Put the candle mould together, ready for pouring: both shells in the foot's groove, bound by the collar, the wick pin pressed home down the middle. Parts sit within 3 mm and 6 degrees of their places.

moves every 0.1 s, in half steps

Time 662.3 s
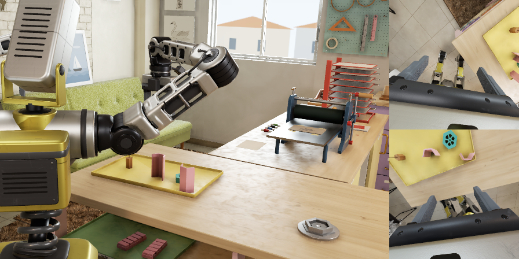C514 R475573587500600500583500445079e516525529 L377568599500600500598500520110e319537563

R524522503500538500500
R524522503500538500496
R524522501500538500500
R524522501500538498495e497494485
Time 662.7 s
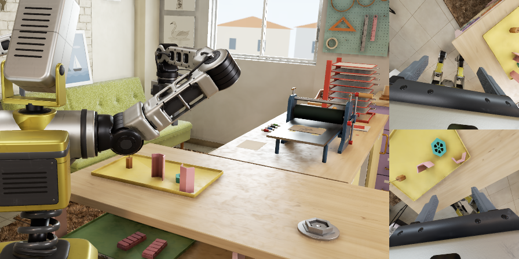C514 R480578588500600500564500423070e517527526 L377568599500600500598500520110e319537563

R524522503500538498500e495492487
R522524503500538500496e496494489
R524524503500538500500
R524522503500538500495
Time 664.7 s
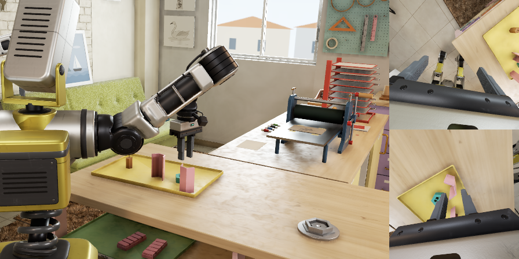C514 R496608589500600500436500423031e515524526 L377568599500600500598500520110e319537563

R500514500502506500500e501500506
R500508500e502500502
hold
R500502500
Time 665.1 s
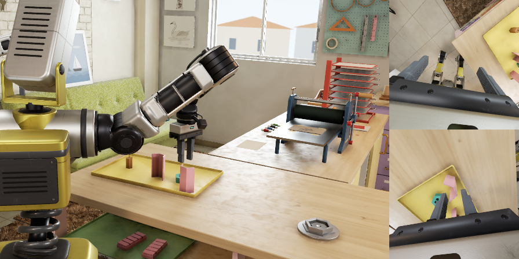C514 R496610589500600500435500424031e516524527 L377568599500600500598500520110e319537563

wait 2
R498502500
R498506500498500500497
R498512502
R500518502500500500500
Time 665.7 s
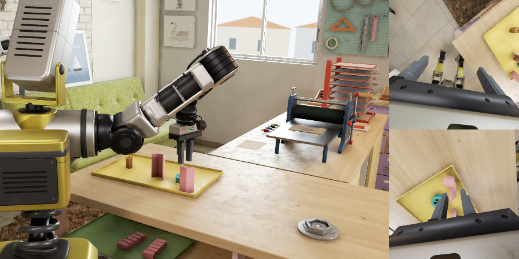C514 R496611589500600499434500424028e516525528 L377568599500600500598500520110e319537563

R500524500
R498530500500500500496
R498532500500500500500
R498532502
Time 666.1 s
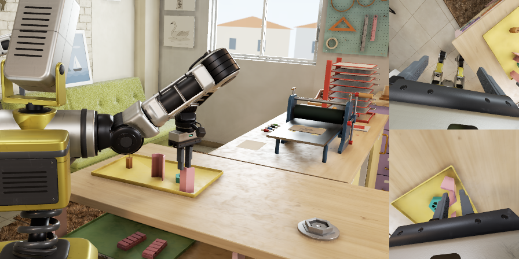C514 R495617589500600500434500424024e517526531 L377568599500600500598500520110e319537563

R500526500
R500520500
R500514500
R500508500500500500497
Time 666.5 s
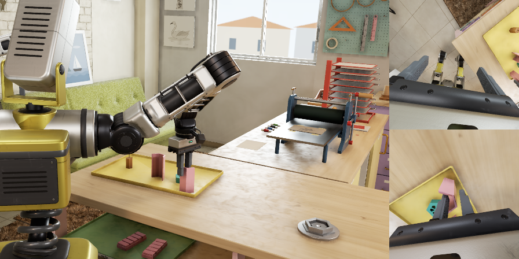C514 R495622589500600500435500424024e518528533 L377568599500600500598500520110e319537563

R500504500500500500497
hold
hold
R500500500500500500495
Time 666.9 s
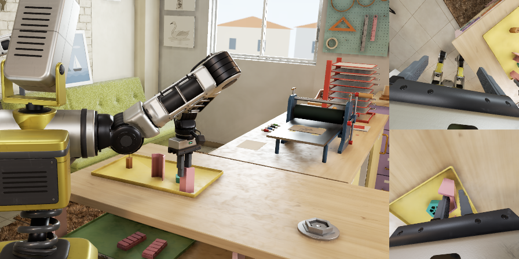C514 R495623590500600500435500424021e518528534 L377568599500600500598500520110e319537563

hold
R500500500500500500495
hold
R500500500500500500497
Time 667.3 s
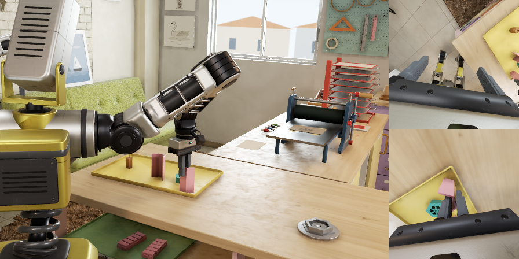C514 R495623590500600500435500424011e518528534 L377568599500600500598500520110e319537563

hold
R500500500500500500497
hold
hold
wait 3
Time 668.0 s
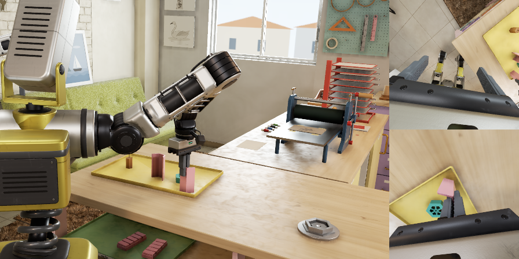C514 R495623589500600500435500424003e518528534 L377568599500600500598500520110e319537563

R500492500
R500480500
R500464500
R501452496
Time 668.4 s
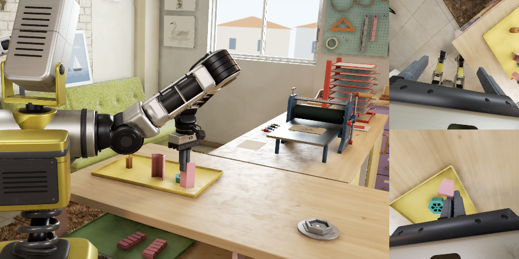C514 R495619589500600500435500424003e517527531 L377568599500600500598500520110e319537563

R517442485
R536442475500498500500
R555460463500496500500
R569482454e503516429
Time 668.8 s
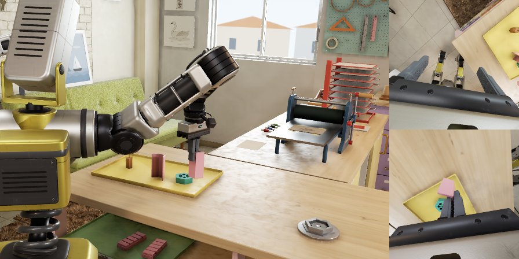C514 R502607584500600500436500423003e515524519 L377568599500600500598500520110e319537563

R576496451498496500500e504522433
R576500451498494500500e505528438
R576498449e503530439
R576498449500496498500
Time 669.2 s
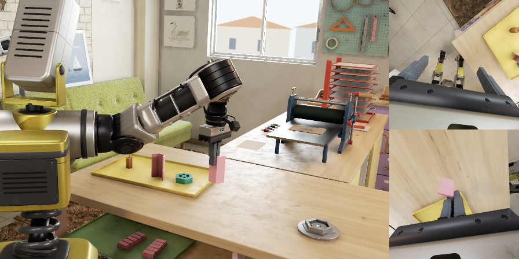C514 R521607572499600500438500421003e516530505 L377568599500600500598500520110e319537563

R576498451500494498500
R576498453
R576498451498496500500
R576498451498496500500
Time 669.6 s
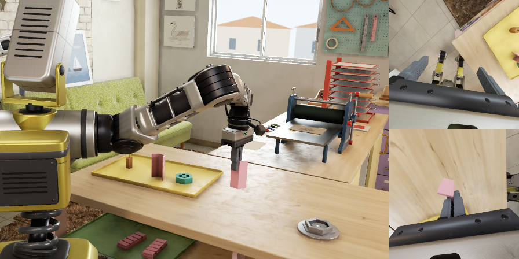C514 R537606561499600500441500419003e514533496 L377568599500600500598500520110e319537563

R576496451500496498500
R576496451500496498500
R576498449500496500500
R575498449498496500500
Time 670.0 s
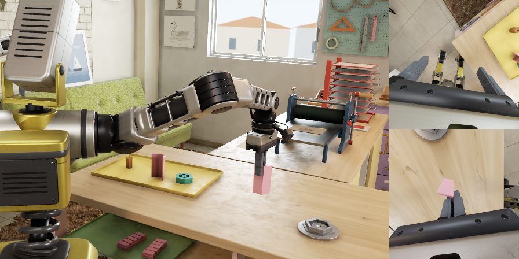C514 R554606550499600500444500417003e514536492 L377568599500600500598500520110e319537563

R574498451498494500500
R574498451
R576498451500496498500
R576498449500496498500
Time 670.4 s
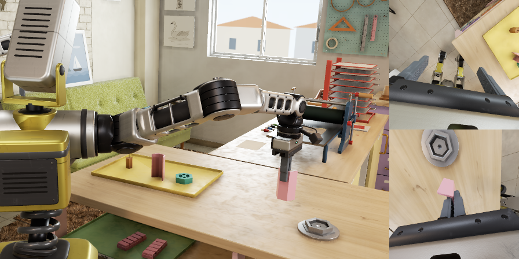C514 R570605539500600500447500415003e516540492 L377568599500600500598500520110e319537563

R576498449500494498500
R576500451
R571508454498498500500
R565520457498498500500
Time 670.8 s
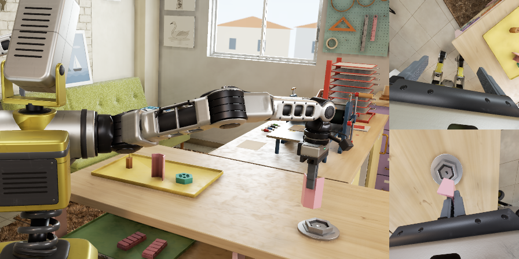C514 R586606529499600500449500414003e521546496 L377568599500600500598500520110e319537563

R543536472
R519544488
R504536499
R502524500
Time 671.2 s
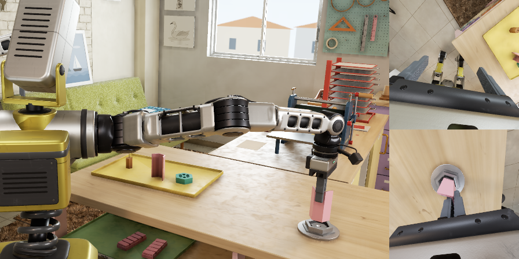C514 R590614526500600500449500414003e524551498 L377568599500600500598500520110e319537563

R500512500
hold
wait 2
R500502498
hold
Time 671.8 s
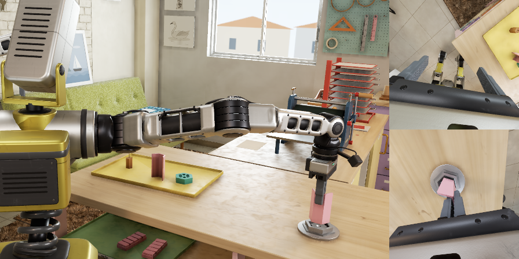C514 R590615526500600500449500414003e524552498 L377568599500600500598500520110e319537563

R501504496
R499506496
R498506498
R500506500
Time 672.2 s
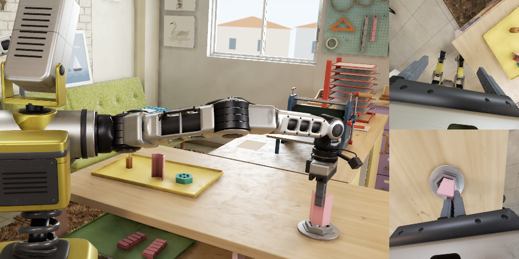C514 R590616525500600500449500414003e524552498 L377568599500600500598500520110e319537563

R500508500
R500508500
R500506500
R500506502
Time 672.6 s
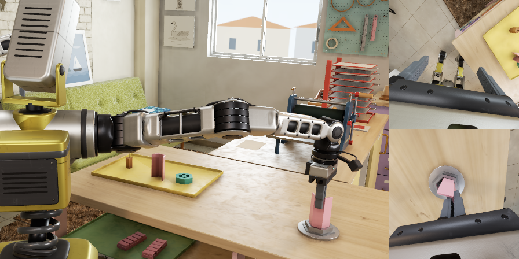C514 R590618525500600500449500414003e524553498 L377568599500600500598500520110e319537563

R500508500
R500508500
R498508500
R498506500
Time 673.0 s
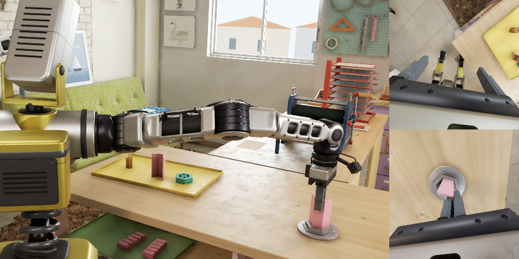C514 R590620525500600500449500414003e524553498 L377568599500600500598500520110e319537563

R498504500
R498504500
R498504500
R500504500
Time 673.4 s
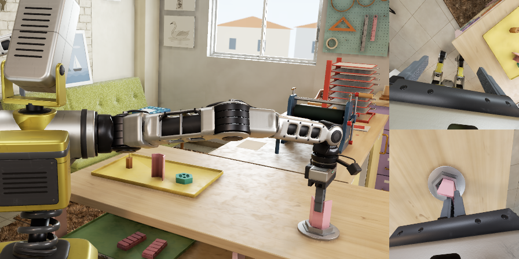C514 R590621525501600500449500414003e524553497 L377568599500600500598500520110e319537563

R500504500
R498504500
hold
R500500500
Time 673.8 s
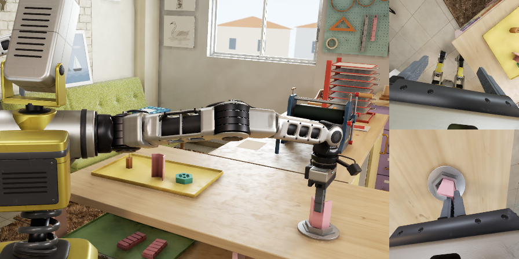C514 R590621525501600500449500414003e524554497 L377568599500600500598500520110e319537563

hold
hold
hold
hold
hold
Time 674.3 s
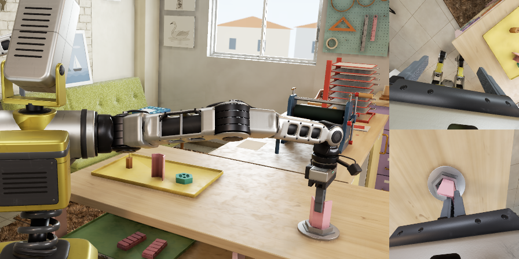C514 R590621525500600500449500414003e524554498 L377568599500600500598500520110e319537563

R498500498500500500519
hold
R500500500
hold
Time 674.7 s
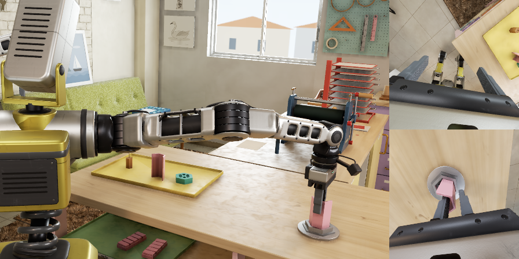C514 R590621525500600500449500414022e524554498 L377568599500600500598500520110e319537563

hold
hold
R500498500
R500492500
R500484500
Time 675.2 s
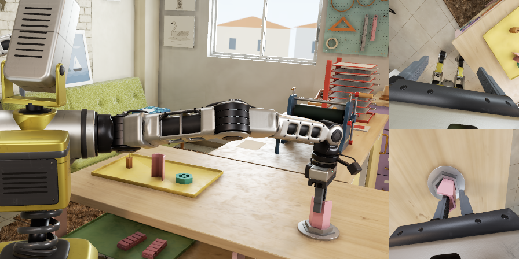C514 R590620525500600500449500414022e524553498 L377568599500600500598500520110e319537563

R500472500
R500460500
R502450500
R500450500
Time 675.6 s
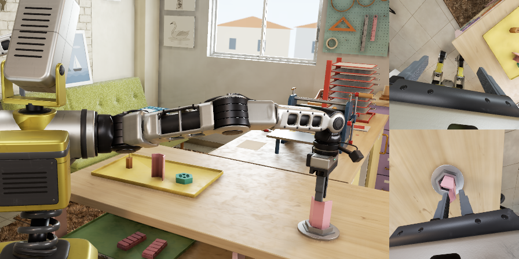C514 R590610525500600500449500414022e524550498 L377568599500600500598500520110e319537563

R500470500
R500490500
hold
hold
R493498505
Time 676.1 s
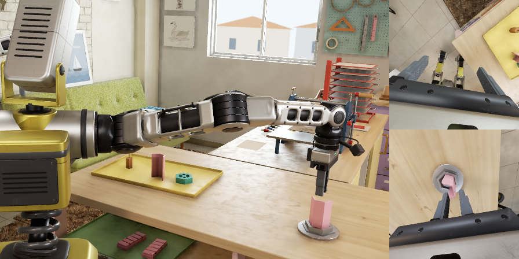C514 R590608525500600500449500414022e523548499 L377568599500600500598500520110e319537563

R485494511
R471488518
R459484530
R441482545
